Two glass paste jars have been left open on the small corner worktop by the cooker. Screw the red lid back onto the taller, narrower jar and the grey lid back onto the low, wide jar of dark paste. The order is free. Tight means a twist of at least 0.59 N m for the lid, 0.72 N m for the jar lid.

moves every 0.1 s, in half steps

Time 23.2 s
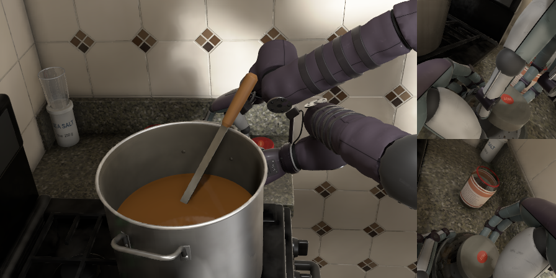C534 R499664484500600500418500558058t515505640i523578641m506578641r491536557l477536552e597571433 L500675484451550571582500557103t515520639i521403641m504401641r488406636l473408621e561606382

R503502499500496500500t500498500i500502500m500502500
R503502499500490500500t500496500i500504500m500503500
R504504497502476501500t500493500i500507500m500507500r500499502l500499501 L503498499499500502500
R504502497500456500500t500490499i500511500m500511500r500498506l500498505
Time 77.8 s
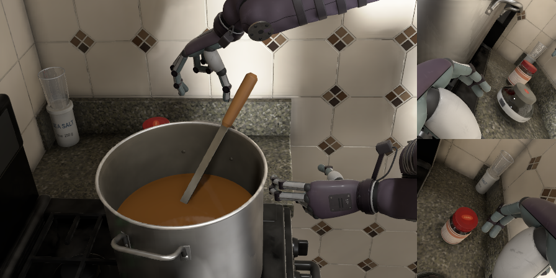C534 R487635494500600500409500542088t515490640i524594641m506594641r491532570l477532562e602566465 L535665455465535587593501537095t515513639i524403641m507403641r491468570l478468563e570585355

R503498499
hold
hold
hold
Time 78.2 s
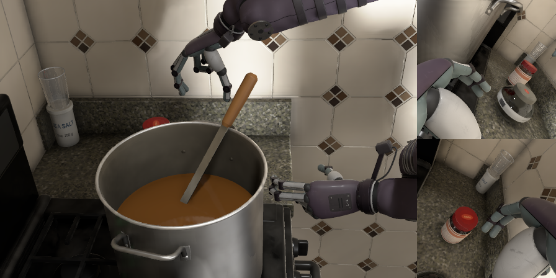C534 R487635494500600500409500542088t515490640i524594641m506594641r491532570l477532562e602566465 L535665455465535587593501537095t515513639i524403641m507403641r491468570l478468563e570585355

hold
hold
hold
hold
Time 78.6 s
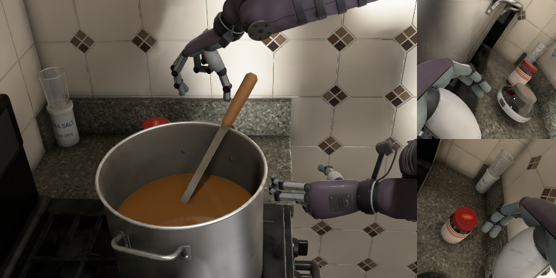C534 R487635494500600500409500542088t515490640i524594641m506594641r491532570l477532562e602566465 L535665455465535587593501537095t515513639i524403641m507403641r491468570l478468563e570585355

done
